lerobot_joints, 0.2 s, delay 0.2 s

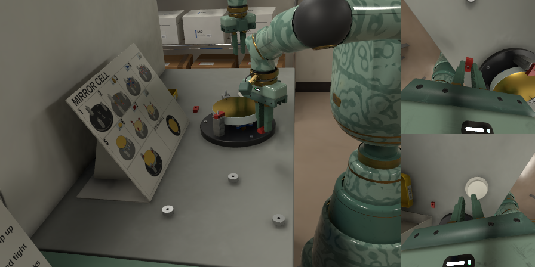R joints 88 73 -82 123 -128 112 88, 382 -331 160, 0 0 -100, -97 -26 0, 16. L joints 108 31 -117 119 112 -79 144, 380 118 96, 0 1 -100, 58 -82 0, 15. Torso joints 370. Base. Camera 553 1042 587, -1 -88 -48, -100 5 -8
{"right_j1.pos": 88.2, "right_j2.pos": 72.9, "right_j3.pos": -82.1, "right_j4.pos": 122.7, "right_j5.pos": -128.1, "right_j6.pos": 112.5, "right_j7.pos": 87.7, "right_grip.pos": 15, "left_j1.pos": 108.0, "left_j2.pos": 30.8, "left_j3.pos": -117.2, "left_j4.pos": 119.4, "left_j5.pos": 111.7, "left_j6.pos": -79.3, "left_j7.pos": 144.1, "left_grip.pos": 14, "t1.pos": 370.0, "forward.pos": 0.0, "left.pos": 0.0, "turn_left.pos": 0.0}

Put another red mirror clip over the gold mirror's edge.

{"right_j1.pos": 88.2, "right_j2.pos": 73.0, "right_j3.pos": -82.0, "right_j4.pos": 122.7, "right_j5.pos": -128.0, "right_j6.pos": 112.4, "right_j7.pos": 87.7, "right_grip.pos": 15, "left_j1.pos": 108.0, "left_j2.pos": 14.9, "left_j3.pos": -108.9, "left_j4.pos": 113.6, "left_j5.pos": 119.8, "left_j6.pos": -84.5, "left_j7.pos": 124.1, "left_grip.pos": 0, "t1.pos": 370.0, "forward.pos": 0.0, "left.pos": -0.1, "turn_left.pos": 0.0}
